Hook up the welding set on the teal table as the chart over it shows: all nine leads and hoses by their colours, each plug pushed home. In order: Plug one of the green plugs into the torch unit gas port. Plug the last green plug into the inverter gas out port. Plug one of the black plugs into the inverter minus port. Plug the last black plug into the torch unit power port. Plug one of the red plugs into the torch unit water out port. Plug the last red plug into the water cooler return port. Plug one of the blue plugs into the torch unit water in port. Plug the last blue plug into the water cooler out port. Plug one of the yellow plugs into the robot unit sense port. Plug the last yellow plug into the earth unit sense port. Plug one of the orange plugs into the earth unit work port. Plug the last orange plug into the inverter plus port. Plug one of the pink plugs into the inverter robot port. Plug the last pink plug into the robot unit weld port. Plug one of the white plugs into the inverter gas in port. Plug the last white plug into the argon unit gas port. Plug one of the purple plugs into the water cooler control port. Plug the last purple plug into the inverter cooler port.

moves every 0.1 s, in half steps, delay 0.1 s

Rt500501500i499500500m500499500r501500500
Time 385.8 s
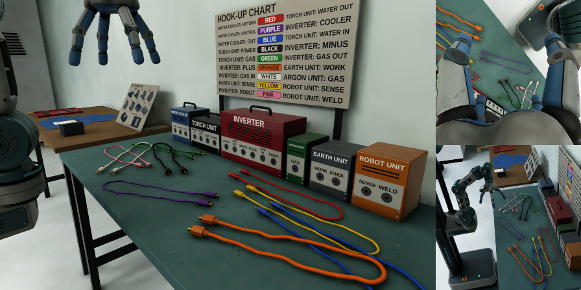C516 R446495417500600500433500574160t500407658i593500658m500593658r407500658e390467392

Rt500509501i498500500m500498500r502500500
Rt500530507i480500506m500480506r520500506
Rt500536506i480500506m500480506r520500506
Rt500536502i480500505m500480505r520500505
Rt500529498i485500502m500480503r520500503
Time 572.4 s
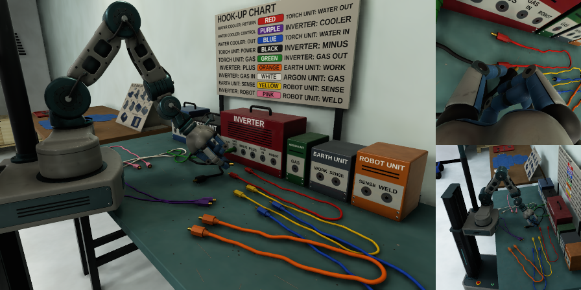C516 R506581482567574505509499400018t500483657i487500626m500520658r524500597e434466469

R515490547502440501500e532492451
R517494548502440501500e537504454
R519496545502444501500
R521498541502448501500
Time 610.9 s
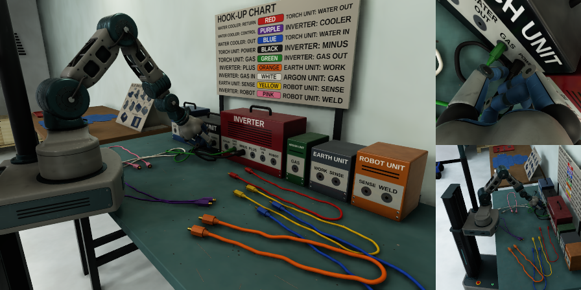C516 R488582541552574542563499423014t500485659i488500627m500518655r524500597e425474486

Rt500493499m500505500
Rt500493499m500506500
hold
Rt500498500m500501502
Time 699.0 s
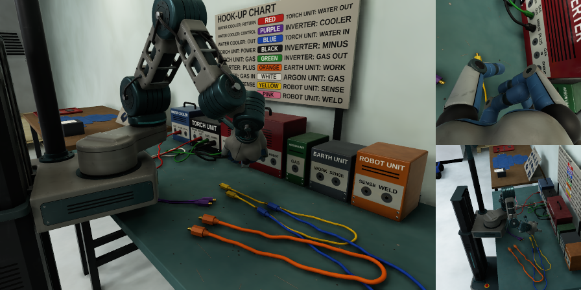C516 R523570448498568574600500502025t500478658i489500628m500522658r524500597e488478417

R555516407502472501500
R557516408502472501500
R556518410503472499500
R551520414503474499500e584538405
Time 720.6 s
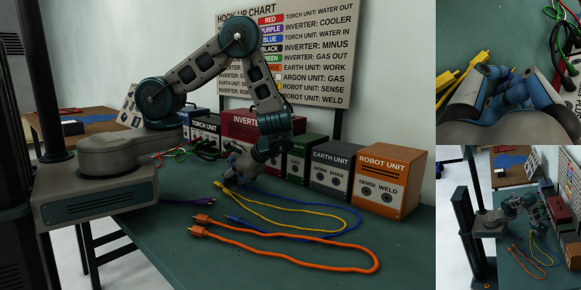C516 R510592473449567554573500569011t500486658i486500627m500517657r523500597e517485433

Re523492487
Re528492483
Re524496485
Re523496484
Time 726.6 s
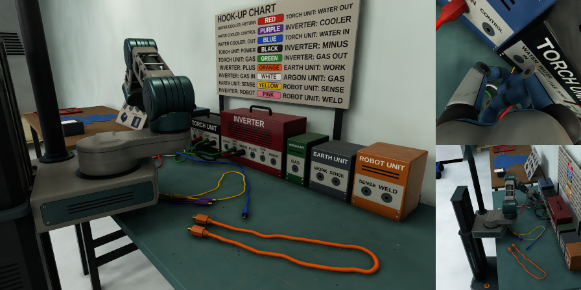C516 R463582568554573543562500421012t500488656i486500628m500518658r523500597e440491490

R504500508500508500500
R508500513500512500500
R510502514500514500500
R511500512500512500500
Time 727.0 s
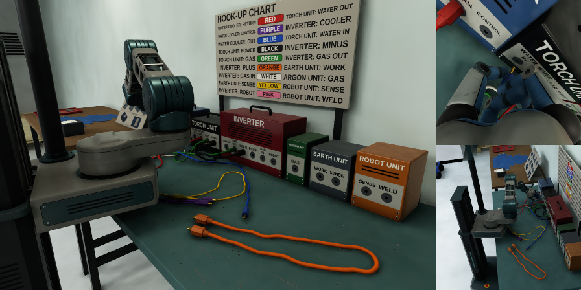C516 R464582569556573540558500419012t500488656i486500628m500518658r523500597e439492493

R509500511500508500500
R507500507500504500500
R505500503500502500500
hold
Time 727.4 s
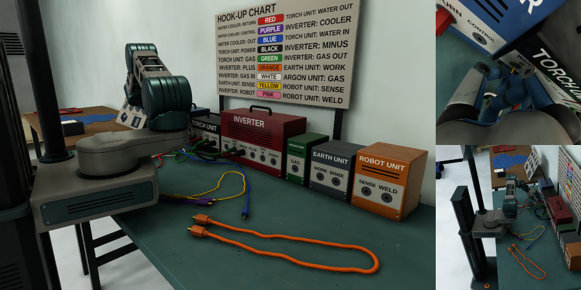C516 R466582572558573536553500415012t500488656i486500628m500519658r523500597e439494496

hold
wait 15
R502498501
R503498502
R507498504
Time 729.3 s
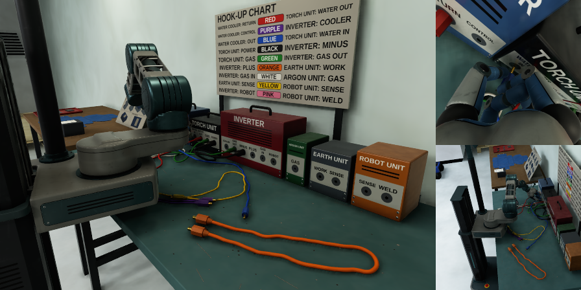C516 R467582572558573536553500415012t500488656i486500628m500519658r523500597e439494496

R507500507
hold
R503500502
hold
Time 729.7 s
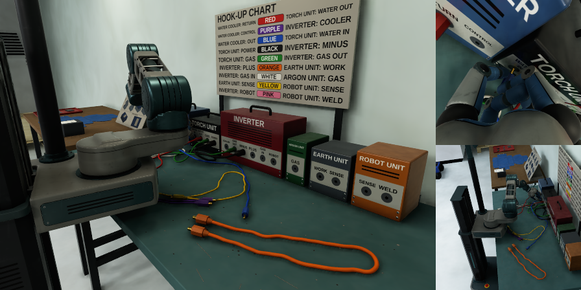C516 R467582573558573536553500415012t500488655i486500628m500519658r523500597e440494497

hold
R507500504
R512498508
R513498509
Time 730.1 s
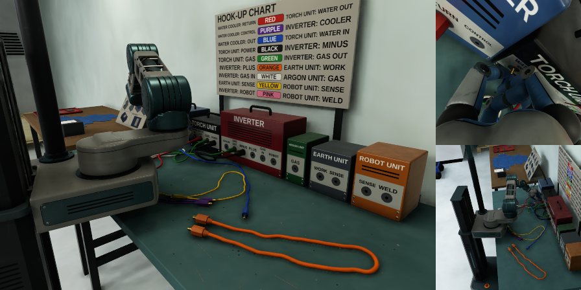C516 R468582573558573536553500415012t500488655i486500628m500519658r523500597e440494497

R513498509
R513500506
R511500505t500496503
Rt500494505
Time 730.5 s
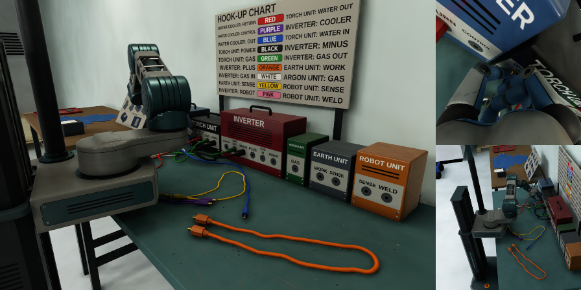C516 R469582574558573536553500415012t500489655i486500628m500520658r523500597e440494497

Ri499500500
Rt500493505
Rt500492505
Rt500491504i498500499
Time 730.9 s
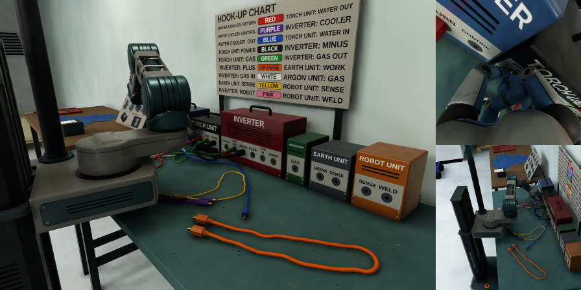C516 R469581574558573536553500415012t500487658i486500628m500519658r523500597e440494497

Rt500492499i500500499m500504500
Rm500506500
Rt500493499
Rt500493498i500500501
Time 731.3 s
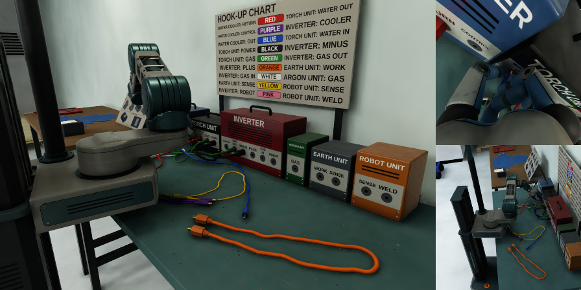C516 R469582574558573536553499415017t500485656i486500627m500521657r523500596e441494497

Rt500490500m500499500
Rt500486503m500497500
Rt500481507
Rt500486506
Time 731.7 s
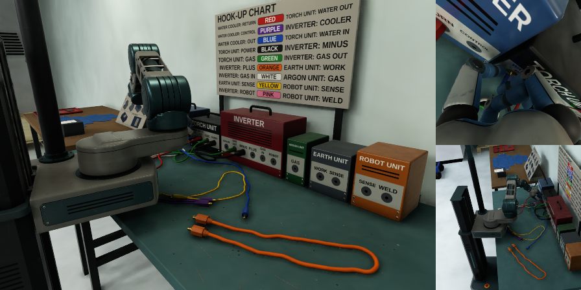C516 R469581574558573536553499415023t500480653i486500627m500522658r523500596e441494497

Rt500492505
Rt500498504
Rt500502503
Rt500503503
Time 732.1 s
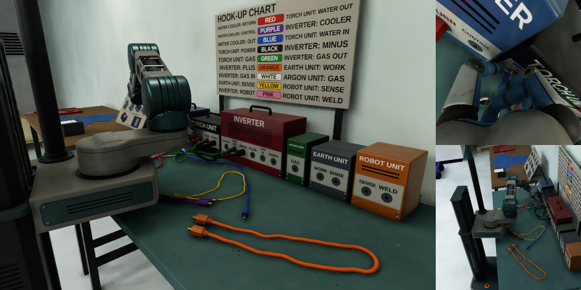C516 R468581574558573537554500416024t500478656i487500628m500521658r523500597e440494497

Rt500500504m500498500
R513502502t500496504m500496499
R509500497500502500500t500490503m500494498
R504498493499500502500t500489501m500492497
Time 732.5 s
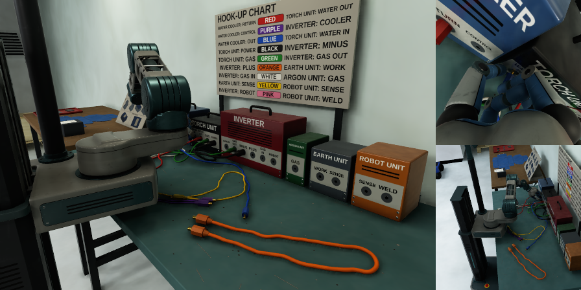C516 R468581574558573537554500416022t500482659i487500628m500523659r523500597e440494497

R497498491498494503500t500493498m500492496e511494481
R489500488496490507500t500493498m500495497
R486502486496488507500t500499497m500498498
R485502487497488505500t500503500m500502501
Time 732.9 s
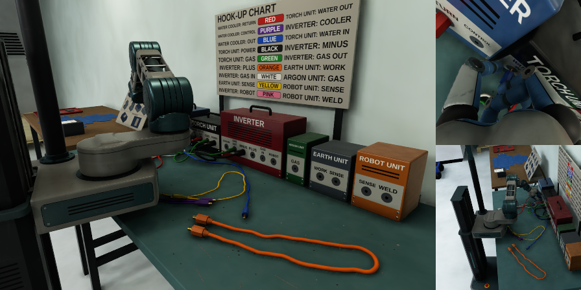C516 R468581572554575538557500418025t500472658i487500628m500517656r523500597e443492493

R485508490500492500500t500505501m500506503
R488510492503496495500t500504501m500508504
R493508496503498495500m500507503
R499502497t500501500m500501500
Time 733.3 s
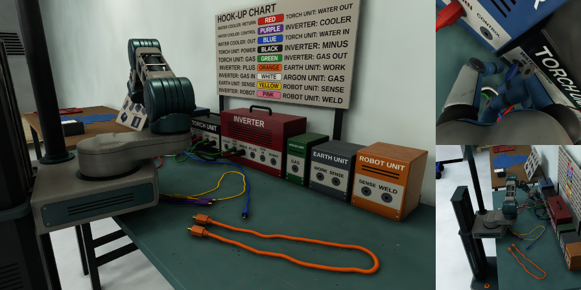C516 R464582570552575541562500422028t500476658i487500628m500523659r523500597e442491491

R504500498t500501500
Rm500497498
hold
Rm500499499
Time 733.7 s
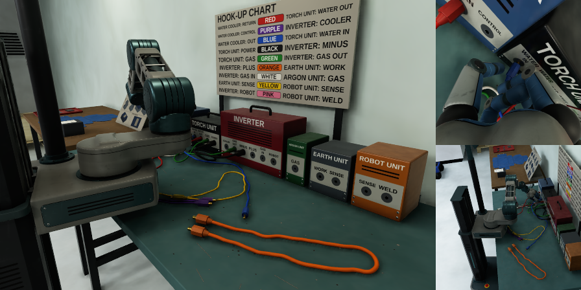C516 R465583569552574542563500422026t500477658i487500628m500523658r523500597e442491491

hold
R498498499
R495498497
R492498497
R492498497
R494498498500498500500
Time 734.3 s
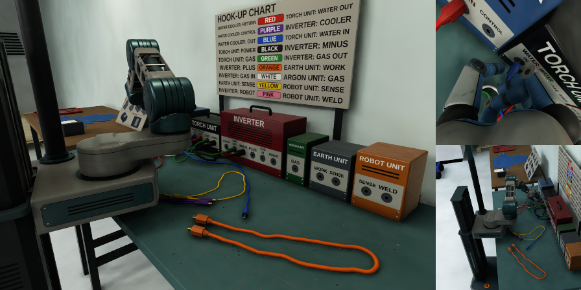C516 R464582569552574542562500422026t500477658i487500628m500522658r523500597e442491490

hold
hold
hold
hold
Rt500508501m500492498
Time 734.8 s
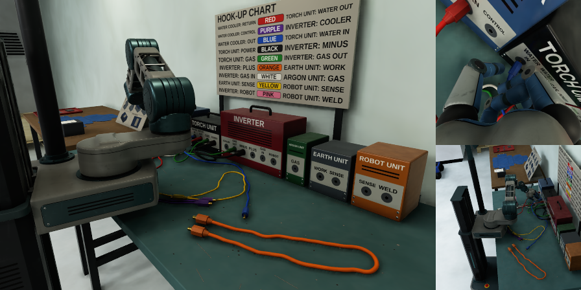C516 R463582569552574542563500422026t500477658i487500628m500522658r523500597e441491490

hold
Rt500510499m500492498
Rt500509498m500492498
Rm500492497
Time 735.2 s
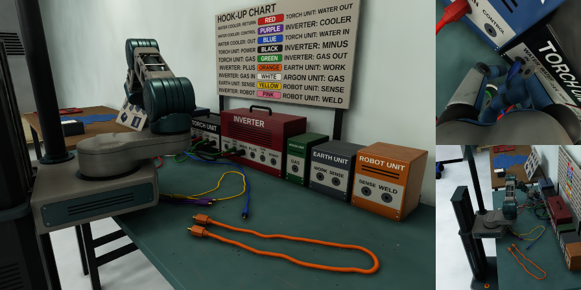C516 R463582569552574542563500422012t500486659i487500628m500517656r523500597e441491490

Rt500507498m500491497
Rt500509496
Rt500511495
Rt500512493
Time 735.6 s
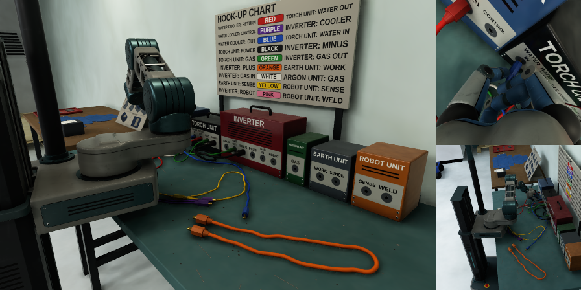C516 R463582569552574542563500423006t500491658i487500628m500516658r523500597e441491490

Rt500511493
Rt500511492
hold
hold
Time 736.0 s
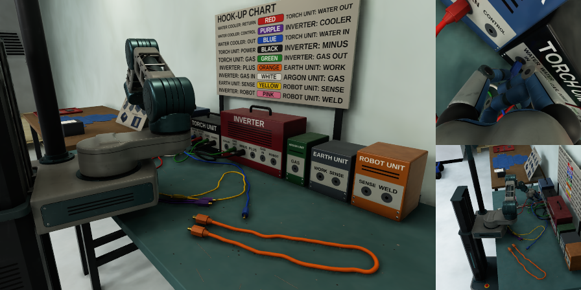C516 R463582569552574542563500422005t500494655i487500628m500518659r523500597e441491490

R502498504
R504498508
R506498509
R510498509
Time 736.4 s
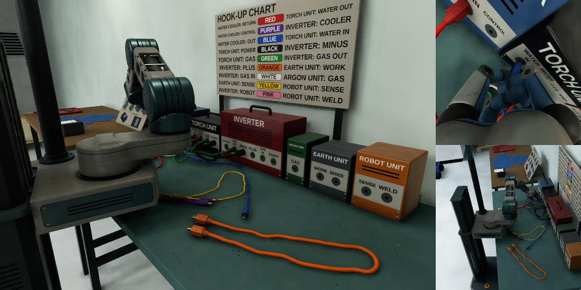C516 R463582569552575542563499422004t500496654i487500628m500519659r523500597e441491490

R515498510t500494505
R517498511503500499500t500491507
R518498512t500490506
R519500511t500494503
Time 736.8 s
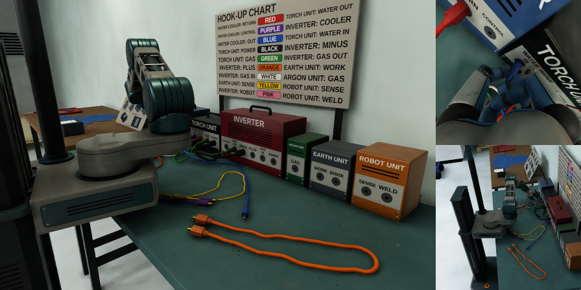C516 R464582570552575542563500422009t500487660i487500628m500515657r523500597e442491491

R517498511t500503498
R509500508t500510494
R506498506
Rt500511494
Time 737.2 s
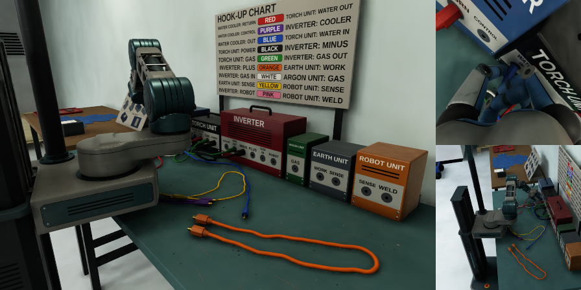C516 R467581571552574542563500422012t500485660i487500628m500515657r523500597e443491491

Rt500517491
Rt500521488
Rt500521488
Rt500520488
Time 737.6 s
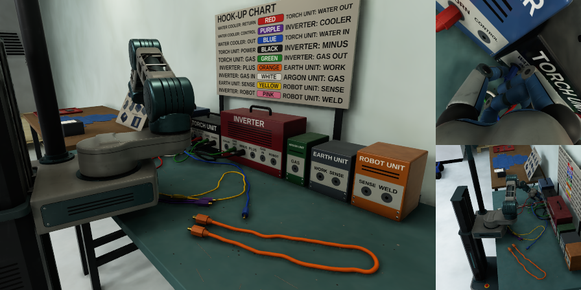C516 R466581572552574542563500423011t500489658i487500628m500519659r523500597e443491491

Rt500520488
R503498495
R502500494
R500500493
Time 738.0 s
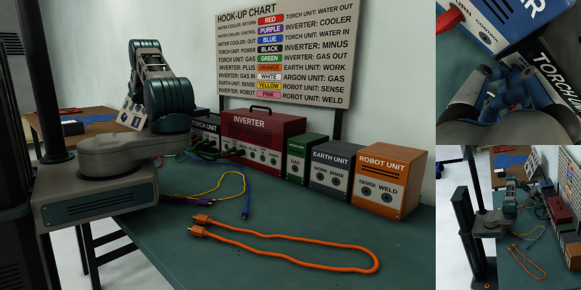C516 R466582572552574543563501423011t500491657i487500628m500521659r523500597e443491491

hold
hold
R502500494t500492499m500505500
hold
Rt500492499m500505500
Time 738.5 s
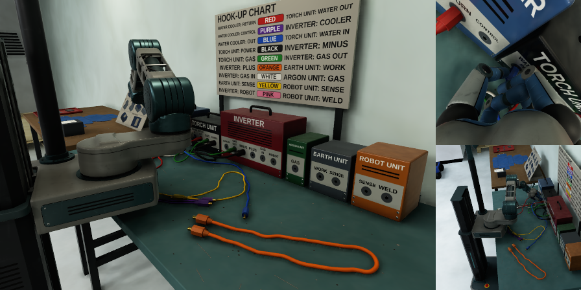C516 R466582572552574543563500422015t500487656i487500628m500522659r523500597e443491491

Rt500492499m500503499
Rt500492501m500498498
Rt500495502
Rt500499502m500497499
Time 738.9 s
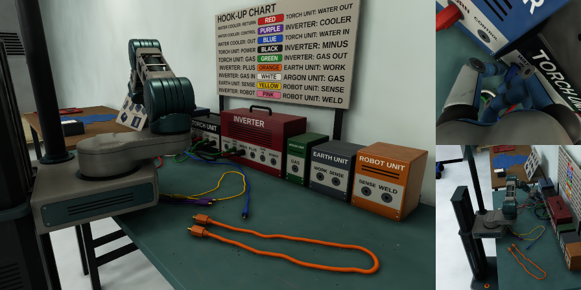C516 R466582571552574542563500422028t500476657i487500629m500524658r523500597e443491491

hold
hold
Rt500501500
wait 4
R495496497499500502500
R490492493498500503500
R487494491497500505500
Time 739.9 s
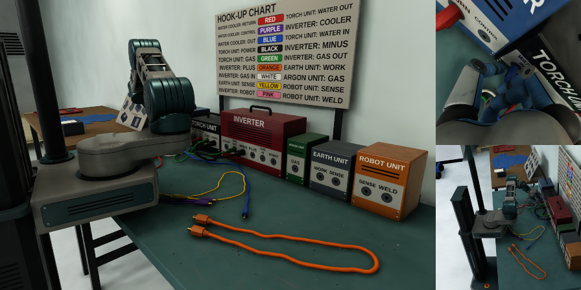C516 R466581571552574542563500422025t500478658i487500629m500522657r523500597e443491491

R488500492495500504500
R490506493500498500500
R491508496503498495500
R493506496503500495500
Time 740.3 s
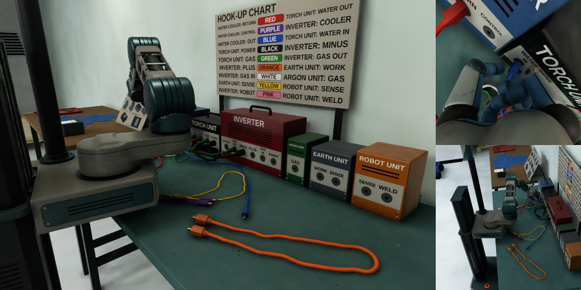C516 R463581569550576541563500423025t500478658i487500629m500522657r523500597e443490490

hold
hold
hold
hold
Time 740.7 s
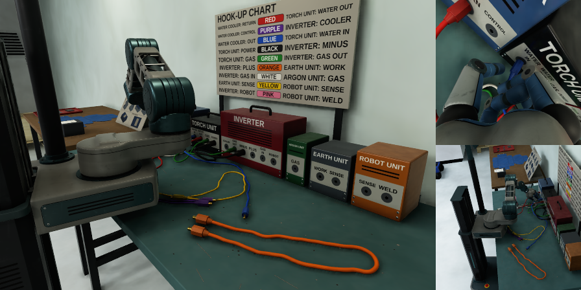C516 R463582569552574542563500423025t500478658i487500629m500522657r523500597e441491490

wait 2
Rt500507502m500493500
Rt500507501m500492498
Rt500510500m500491498
Rt500509498m500490496
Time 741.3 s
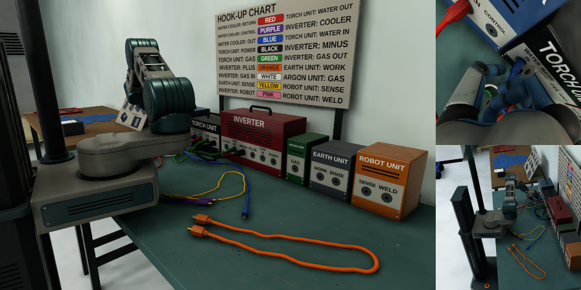C516 R463582569552574542563500423016t500483659i487500629m500518657r523500597e441491490

R500500500t500507498m500490496
Rm500489495
Rt500504498m500488494
Rt500506497
Rt500508495
Rt500510494
Rt500511493
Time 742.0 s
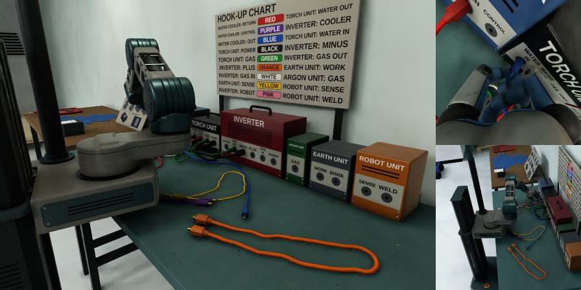C516 R463582569552575542563500423003t500491657i487500629m500513656r523500597e441491490

Rt500512493
hold
R503502499
R507506500
R512506501
R513504502
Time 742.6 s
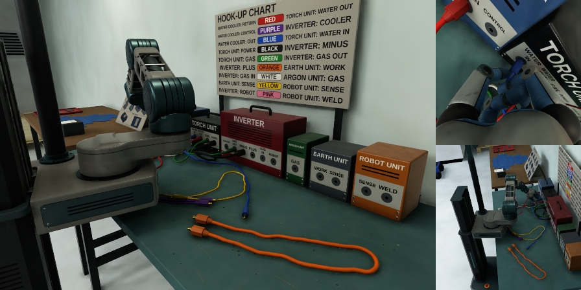C516 R463583569551575542564500423003t500491657i487500628m500513656r523500597e442491490

R515502503t500501500
R517502504t500502500
R520500506
R519500508t500506498
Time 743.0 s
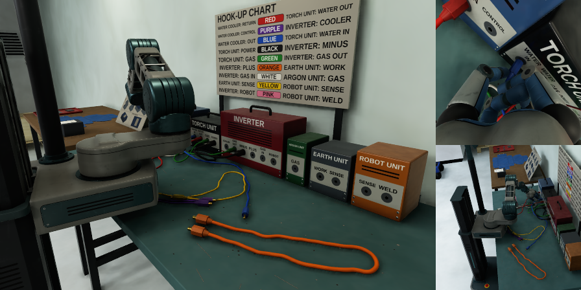C516 R464583569551575542564500423003t500489658i486500628m500511655r523500597e442491490

R519498508t500509496
R519498508t500511494
R523500508
R525500510
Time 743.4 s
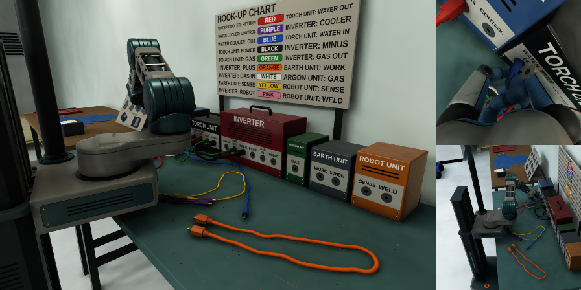C516 R465583569551575542564500424002t500491658i486500627m500512655r523500596e443491490

R526498508t500502499
R527498506t500503498
Rt500504497
Rt500507496
